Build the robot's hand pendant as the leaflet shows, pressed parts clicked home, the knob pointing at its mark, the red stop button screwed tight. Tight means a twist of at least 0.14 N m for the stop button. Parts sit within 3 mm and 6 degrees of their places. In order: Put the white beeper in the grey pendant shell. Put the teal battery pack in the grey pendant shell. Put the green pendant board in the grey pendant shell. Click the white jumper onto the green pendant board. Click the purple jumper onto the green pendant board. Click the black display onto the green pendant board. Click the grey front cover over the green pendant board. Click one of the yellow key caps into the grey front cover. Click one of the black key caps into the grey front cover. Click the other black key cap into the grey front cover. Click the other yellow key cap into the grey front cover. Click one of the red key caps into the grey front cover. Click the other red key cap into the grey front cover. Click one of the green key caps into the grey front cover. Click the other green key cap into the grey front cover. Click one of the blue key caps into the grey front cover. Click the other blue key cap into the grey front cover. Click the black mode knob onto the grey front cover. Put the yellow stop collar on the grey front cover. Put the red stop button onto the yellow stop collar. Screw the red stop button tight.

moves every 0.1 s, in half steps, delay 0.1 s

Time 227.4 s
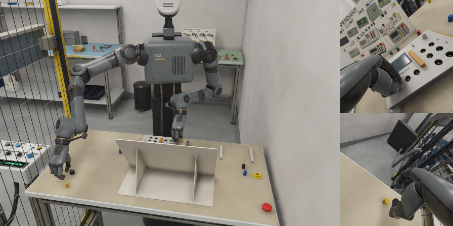C527 R381698487500600500482500402014t517525608i526567609m506543575r487540566e378617594 L507703567499600500518501598006t517465624i524444624m506441625r486457556e570665659

Lt502478491i499510496m500513493
L500504500t502473488i499511495m500515492
L500508500i499512495
L502510501
L502512501m500516492
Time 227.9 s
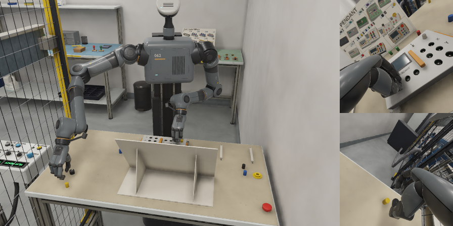C527 R381698487500600500482500402014t517525608i526567609m506543575r487540566e378617594 L506704567499600499518501598005t517464623i524444624m506441624r486457556e570665659

L500512500
hold
hold
L500504500
L500498500
L500496500
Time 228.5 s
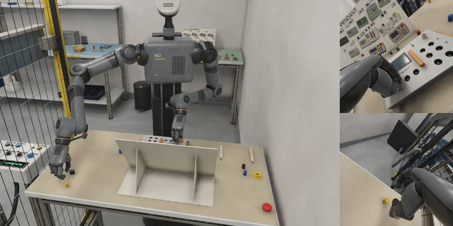C527 R381698487500600500482500402014t517525608i526567609m506543575r487540566e378617594 L506704567499600499518501598005t517464623i524444624m506441624r486457556e570665659

L500494500t502476490i499510496m500514493
L500494500t501481493i500507497m500512494
Lt502479492i499508497m500513494
Lt502477491i499510497m500514493
Lt502474489i499511496m500515492
Lt502479492i499509497m500512494
Lt501493498i500503499m500504498
Lt500501500i500499500m500499500
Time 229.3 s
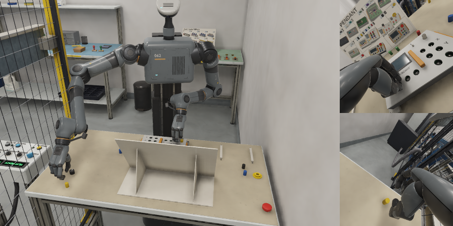C527 R381698487500600500482500402014t517525608i526567609m506543575r487540566e378617594 L506703567499600500518501598005t517464623i524444624m506441625r486457556e570665659

L500488500t500501500i500499500
L503474499t500499500m500501500
L513466495501496498500t500499500m500500499
L527464488501494498500t500502500i500496500m500497500r500502504
L548478471500490500500t500507500i501492500m500493500r500503506
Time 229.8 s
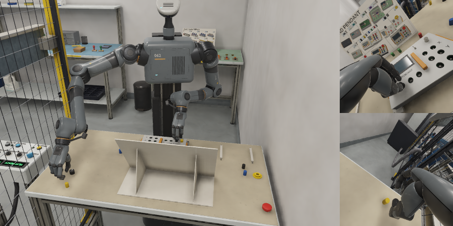C527 R381698487500600500482500402014t517525608i526567609m506543575r487540566e378617594 L508699567499600500516501599007t517465624i524443625m506440625r486457556e570666659

L567494457500486500500t500502500i500496500m500499500r500502507
L574502451500486500500t500505500i501494500m500497500r500501506e520498485
L572504451500484500500t500502500i500497500m500499500r500500504
L571504453500484500500t500504500i500496500m500496500
L571504453500484500500m500498500r500500501
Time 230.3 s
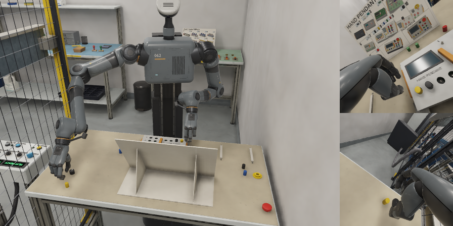C527 R381698487500600500482500402014t517525608i526567609m506543575r487540566e378617594 L524696556499600500505500600020t517471624i525435625m506435625r487460565e573665655

L574504456500484500500t500503500i500498500m500498500r500500501
L576504457500484500500i500498500m500498500
L575502459499484497500
L570500459499484497500t500502500i500498500m500498500
L569502458500484500500
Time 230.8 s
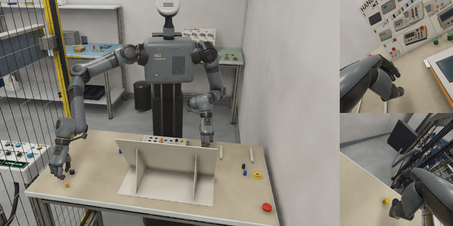C527 R381698487500600500482500402014t517525608i526567609m506543575r487540566e378617594 L545697544499600500490500599026t517474624i525432625m506432625r487460567e576666651

L569502456500484500500t500502500m500498500e515500470
L572502455498484499500i500499500m500499500
L575502454498484499500t500502500i500499500m500499500
L577502455501486498500i500499500
L578502458501486498500t500502500i500498500m500498500
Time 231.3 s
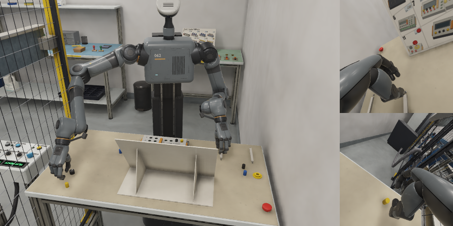C527 R381698487500600500482500402014t517525608i526567609m506543575r487540566e378617594 L564698532499600499475500597030t517477624i526430625m506430625r487460567e579666643

L577502459500484500500
L577500459498484499500
L570498461498486499500t500501500
L559500465498488499500
L539502476500490500500
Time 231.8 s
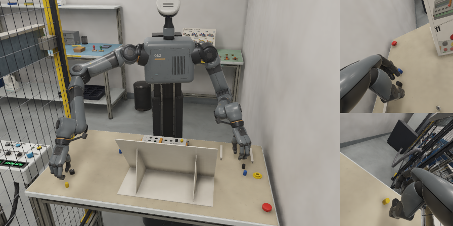C527 R381698487500600500482500402014t517525608i526567609m506543575r487540566e378617594 L585698521499600500462500593034t517478624i526428625m506428625r487460567e583665633

L521502487500494500500
L509500495
hold
hold
L500500500
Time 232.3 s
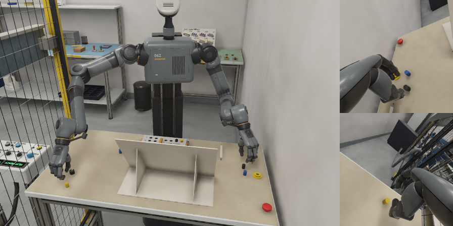C527 R381698487500600500482500402014t517525608i526567609m506543575r487540566e378617594 L591699517499600500458500591035t517479624i526428625m506428625r487460567e584664629

hold
L497506503
L496514505
L497524503
L497528501t500497500i500503500m500503500
L500532500t500495499i500502499m500502499
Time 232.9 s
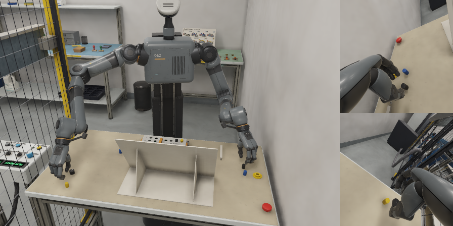C527 R381698487500600500482500402014t517525608i526567609m506543575r487540566e378617594 L590702518499600500458500591034t517479624i526428625m506428625r487460567e583665630

L501532498t500498500i500502500m500502500
L500528500t500495499i500502500m500502499
L498520499t501490498i500505500m500505499r500500497
L499514502t500501500i500500501m500500501r500501500
L500506500i500498500m500498501r500500501
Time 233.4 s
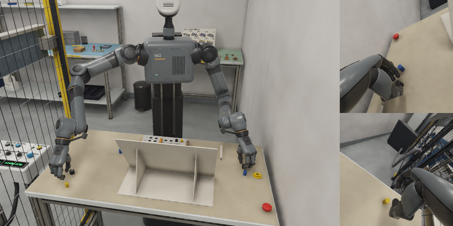C527 R381698487500600500482500402014t517525608i526567609m506543575r487540566e378617594 L590709518499600500458500591020t517470622i525433624m506433624r487460565e581665631

hold
Lm500499500
Lt500498500i500503500m500503500
Lt500496500i500504500m500505500
Li500504500m500505500
Lt500497500i500504500m500505500
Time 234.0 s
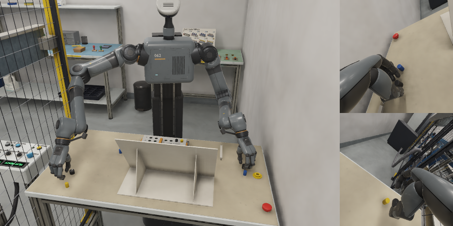C527 R381698487500600500482500402014t517525608i526567609m506543575r487540566e378617594 L590710518499600500458500591024t517474623i525433624m506433625r487460567e581666631

Lt500497500i500504500m500505500
Li500504500m500505500
Lt500497500i500504500m500505500
Lt500497500i500504500m500505500
Lt500497500i500505500m500506500
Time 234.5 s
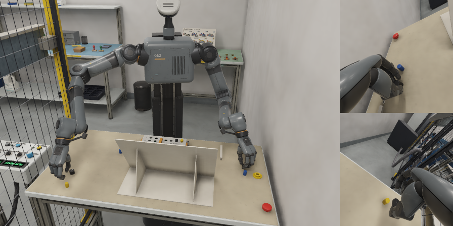C527 R381698487500600500482500402014t517525608i526567609m506543575r487540566e378617594 L590710518499600500458500591013t517469623i525439624m506441625r487460567e581666631

Lt500501500i500505500m500501499
Li500505500
Lt500495498i500501499m500504498
Lt501486497i500503498m500507498r500500497
Lt501484496i500504498m500508498
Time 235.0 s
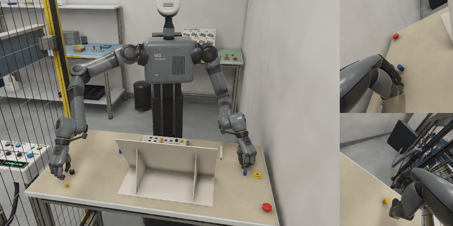C527 R381698487500600500482500402014t517525608i526567609m506543575r487540566e378617594 L590710518499600500458500591010t517470623i524444625m506443624r487460567e581666631

Li500505498m500507497r500500497
Lt501487496i500506498m500508496r500500497
L500502500r500500497
Lr500500497
hold
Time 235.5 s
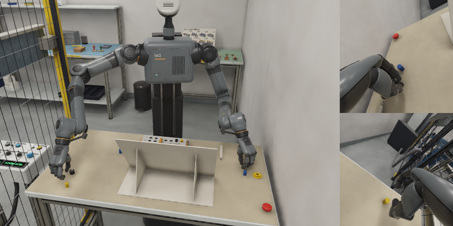C527 R381698487500600500482500402014t517525608i526567609m506543575r487540566e378617594 L590710518499600500458500591007t517467623i524443624m506444625r487460562e581666631

Lt501486495r500500497
Lt501485495i499507497m500508496
Lm500509496r500499498
L502496501
L501490503t501484495r500499499
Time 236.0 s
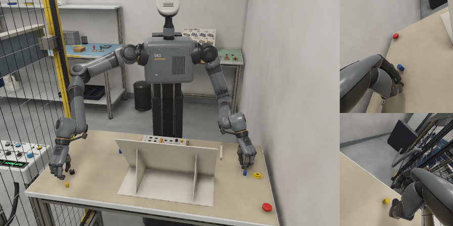C527 R381698487500600500482500402014t517525608i526567609m506543575r487540566e378617594 L590710518499600500458500591007t517467623i524443624m506445625r487459558e581666631

L498484504r500499499e509496504
L492478508m500510495r500499499
L478476516500504500500
L460474526500508500500t501483494i499508497
L442476533500512500500
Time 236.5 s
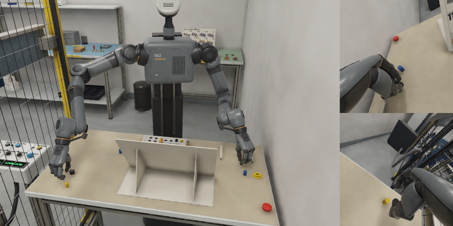C527 R381698487500600500482500402014t517525608i526567609m506543575r487540566e378617594 L587705520499600499460500591007t517467623i524443624m506445625r486458557e582665633

L432482540500516500500t501482494
L429486543500516500500
L430488546500516500500
L428488545502516501500
L426488544502516501500
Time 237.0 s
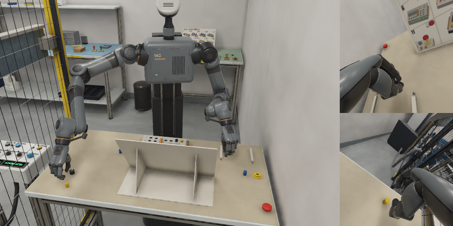C527 R381698487500600500482500402014t517525608i526567609m506543575r487540566e378617594 L568700532499600499473501596006t517467623i524443624m506445625r486458557e579666642

L427490542502516501500
L429492543500516500500
L431492544500516500500
L435492544502516501500e501496522
L434492541502518501500m500511494
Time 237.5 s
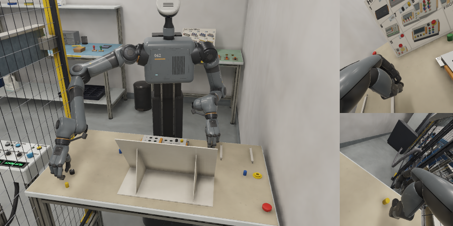C527 R381698487500600500482500402014t517525608i526567609m506543575r487540566e378617594 L548697543500600499487501599006t517467623i524443624m506445625r486458557e576666651

L430492539502518501500
L428492540499516502500
L427492542499516502500
L426494540500514500500
L427498538502512501500
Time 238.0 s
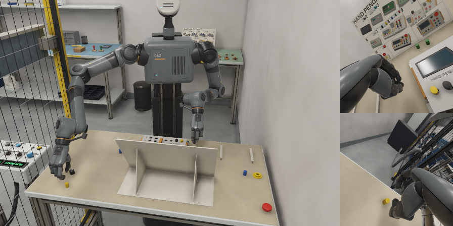C527 R381698487500600500482500402014t517525608i526567609m506543575r487540566e378617594 L529695554499600499503501600006t517467623i524443624m506445624r486458557e574665655

L429500537502512501500
L429500539500512500500
L429500539500510500500
L429500537501510503500
L438506532501508503500
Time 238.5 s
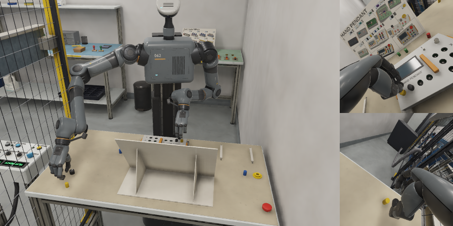C527 R381698487500600500482500402014t517525608i526567609m506543575r487540566e378617594 L509695564499600500513500599006t517467623i524443624m506445624r486458557e568666657

L450512524500506500500
L471514511500504500500
L488516503
L497516501
L500514500
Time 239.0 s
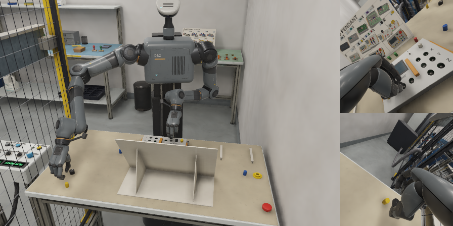C527 R381698487500600500482500402014t517525608i526567609m506543575r487540566e378617594 L499698568499600500517500599006t517467623i524443624m506445624r486458557e564667657

L501510498
L501506498
hold
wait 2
L499502502
L499504502
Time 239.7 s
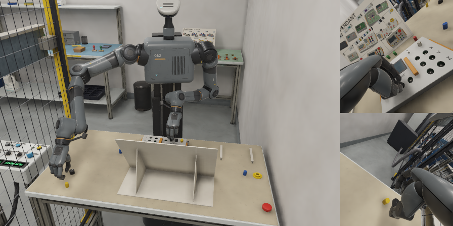C527 R381698487500600500482500402014t517525608i526567609m506543575r487540566e378617594 L500700568499600500517500599006t517467623i524443624m506445624r486458557e565667657

L500508500
L500508500
L500506500
L500506500
L500506500
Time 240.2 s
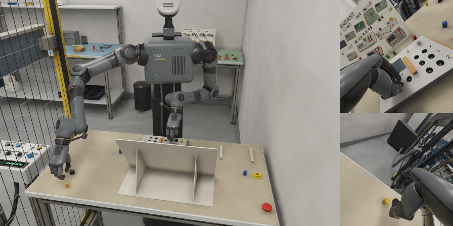C527 R381698487500600500482500402014t517525608i526567609m506543575r487540566e378617594 L499702568499600500517500599006t517467623i524443624m506445624r486458557e565667658

L500506500
L499506502
L497508501e507500494
hold
hold
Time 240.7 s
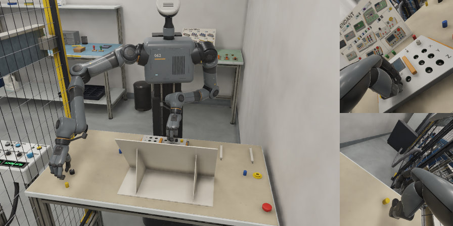C527 R381698487500600500482500402014t517525608i526567609m506543575r487540566e378617594 L499703568499600499517501599006t517467623i524443624m506445624r486458557e565667657

hold
hold
L502506501t503476490i499510496m500514492
Lt503474490i499511496m500515492
L501506503
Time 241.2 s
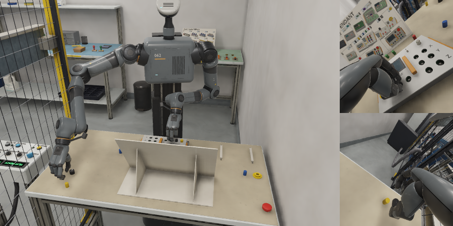C527 R381698487500600500482500402014t517525608i526567609m506543575r487540566e378617594 L499703568499600499517501599006t517466623i524443624m506445624r486458557e566667657

Lm500515491
L501508503
L502510501
L502512501
L502514501
L501516503
L501518503
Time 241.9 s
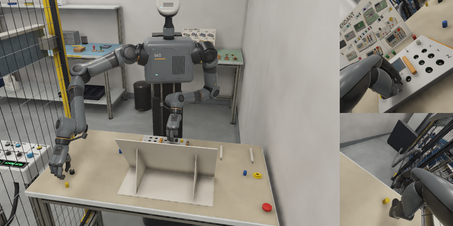C527 R381698487500600500482500402014t517525608i526567609m506543575r487540566e378617594 L499703568499600499517501599006t517466623i524443624m506445624r486458557e566667657

hold
hold
L503512503
L503506503
L504500502
L502498501
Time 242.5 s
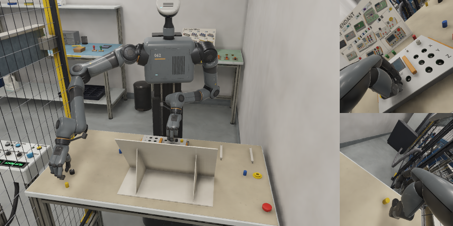C527 R381698487501600500482500402014t517525608i526567609m506543575r487540566e378617594 L499703568499600499517501598006t517466623i524443624m506445624r486458557e566667657

L501498503
hold
hold
L500498500
hold
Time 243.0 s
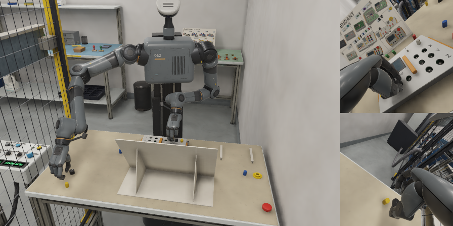C527 R381698487500600500482500402014t517525608i526567609m506543575r487540566e378617594 L500703568499600500517500599006t518466623i524443624m506445624r486458557e566667657

L500500500
hold
L500502500
L500504500
L500506500
L500506500
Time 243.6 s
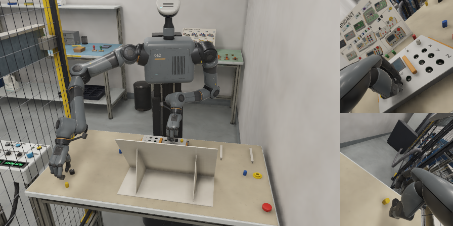C527 R381698487500600500482500402014t517525608i526567609m506543575r487540566e378617594 L500703568499600500517500599005t518466623i524443624m506445624r486458557e566667657

L500506500
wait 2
L500502500
L500496500
hold
L501496498
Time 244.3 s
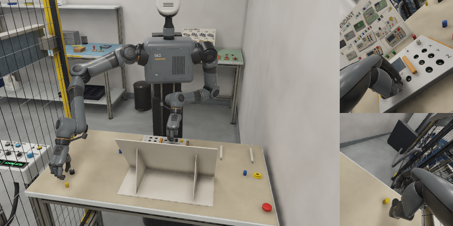C527 R381698487501600500482500402014t517525608i526567609m506543575r487540566e378617594 L499702568499600500517500599005t518466623i524443624m506445624r486458557e566667657

L501498498
L501502498
Lt501475490i499512495m500516491
L500504500
L502506501
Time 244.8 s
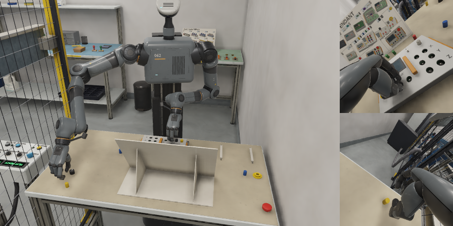C527 R381698487500600500482500402014t517525608i526567609m506543575r487540566e378617594 L500703568499600500517500599005t517466623i524443624m506445624r486458557e566667657

L502506501
hold
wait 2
L500502500
L500504500
L498506499
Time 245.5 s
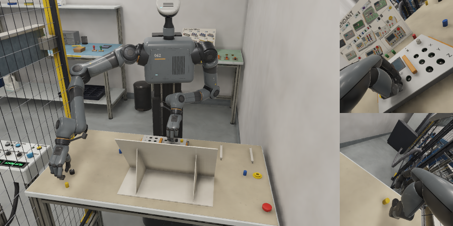C527 R381698487500600500482500402014t517525608i526567609m506543575r487540566e378617594 L500704568499600500517500599005t517466623i524443624m506445624r486458557e566667657

L498508499
L500510500
L500512500
hold
hold
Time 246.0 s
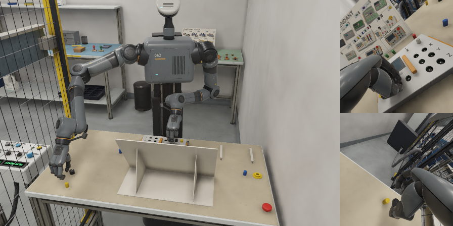C527 R381698487500600500482500402014t517525608i526567609m506543575r487540566e378617594 L500704568499600499517501599005t517466623i524443624m506445624r486458557e566667657

L500504500
L501500498
L501496498
L500494500
L498494499
hold
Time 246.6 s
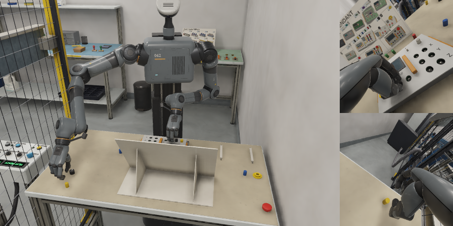C527 R381698487500600500482500402014t517525608i526567609m506543575r487540566e378617594 L500704568499600500517500599006t517466623i524443624m506445624r486458557e566667657

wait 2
L500498500t501487496i500506498m500509496
Lt501500500i500501500m500501500
L502486501t500501500i500499500m500499500
L504474500t500499500i500500499
L511464494500498500500t500499499i500500499
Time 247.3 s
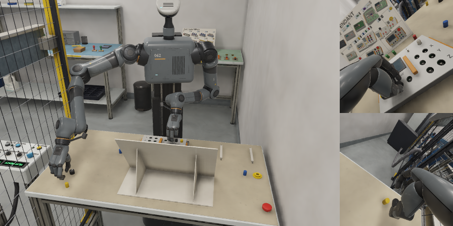C527 R381698487500600500482500402014t517525608i526567609m506543575r487540566e378617594 L500702568499600500517500599008t517468623i524442624m506444624r486458557e566667657

L524464484500496500500t500502500i500496500m500494500r500501504
L544478469500492500500t500505500i501493501m500491500r500502506
L562496457501490498500t500502501i500496501m500494501r500502507
L570504450500488500500t500503500i500495500m500495500r500501505
L573504449500488500500t500502500i500497500m500497500r500500504
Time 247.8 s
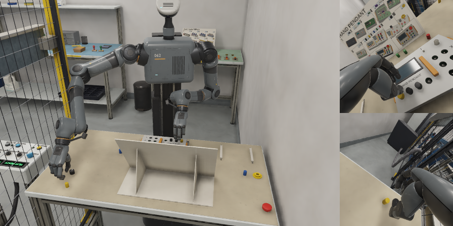C527 R381698487501600500482500402014t517525608i526567609m506543575r487540566e378617594 L511696560499600500511500599017t517470624i525437625m506436625r487460563e566667655

L571502448500488500500t500503500i500497500m500497500
L569500447500488500500t500503500i500498500m500498500e518502473
L568500449500488500500
L570502450501488498500t500502500i500498500m500498500
L573502449499488497500m500499500
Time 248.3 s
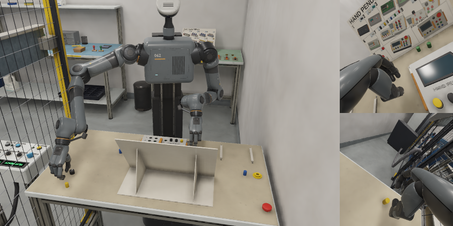C527 R381698487500600500482500402014t517525608i526567609m506543575r487540566e378617594 L530697546498600500500500600025t517474623i525433624m506433624r487460566e571667649

L573500449498486499500t500501500m500498500
L572502451500486500500t500501500i500499500m500499500
L571502453500488500500t500502500i500499500m500499500
L572504451498488499500i500499500m500499500
L574504450498488499500i500498500
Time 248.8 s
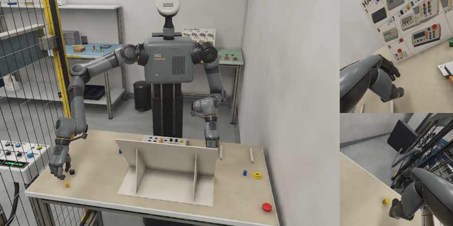C527 R381698487500600500482500402014t517525608i526567609m506543575r487540566e378617594 L550697533499600500488500599028t517476623i526431624m506431625r487460566e575668642

L574502450500488500500i500499500m500499500
L573502447500488500500t500501500i500499500m500498500
L573502447498488499500i500499500m500499500
L573504447499488497500t500502500i500498500m500499500
L573504447499488497500m500499500e519488456
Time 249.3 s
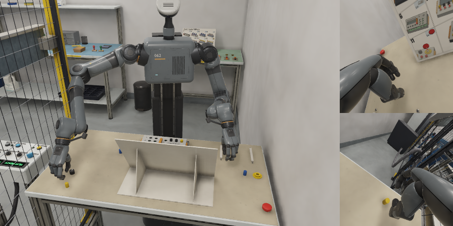C527 R381698487500600500482500402014t517525608i526567609m506543575r487540566e378617594 L570698519499600500477500597032t517477623i526429625m506429625r487460566e579667632

L572504451498488499500t500502500
L566502455500488500500m500499500
L555498459500490500500
L538498469498492499500
L522500484
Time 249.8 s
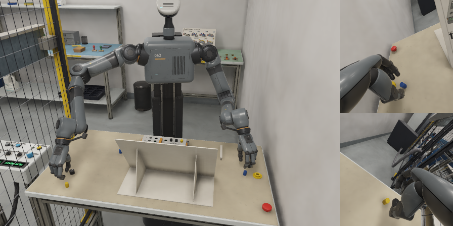C527 R381698487500600500482500402014t517525608i526567609m506543575r487540566e378617594 L588699506499600500467499594035t517479623i526428625m506428625r487460566e583663620

L509500495
L503498499
hold
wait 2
Rt500498504i500504506m500500505
Rt500488512i501516514m500503521
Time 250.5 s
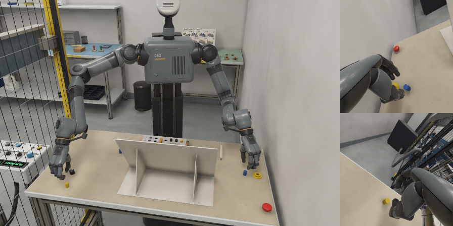C527 R381698487500600500482500402014t517525608i526567609m506543575r487540566e378617594 L590699505499600499466500594035t517479623i526428625m506428625r487460566e583663618

Rt500474515i502529515m500524541
Rt500470510i502529508m500555542
Rt500475502i502520500m500553526
Ri501509498m500538507
Rm500517500
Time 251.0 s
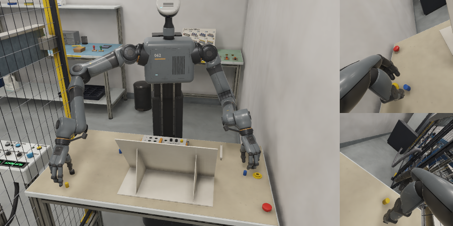C527 R381698487500600500482500402087t517493623i529603624m506590625r487540566e378617594 L589699505499600499466500594035t517479623i526428625m506428625r487460566e583663618

hold
Rt500502501i500498501m500497500
R500502500t500508501i499492501m500490499
R497506501t500512501i499489501m500489499
R497508501t500513501i499488500m500489500
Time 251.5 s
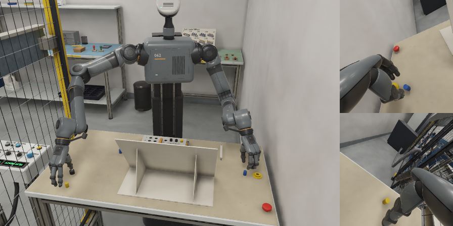C527 R381698487500600500482500402096t517490623i529602625m506601625r487540566e378617594 L589699505499600499466500594035t517479623i526428625m506428625r487460566e583663618

R497512503i499489500m500487500
R499520502i499488500m500488500
R500528500t500503498i499488500m500488500
R500530500t500509499i499489500m500488500
R501530498t500511500i499488500m500488500
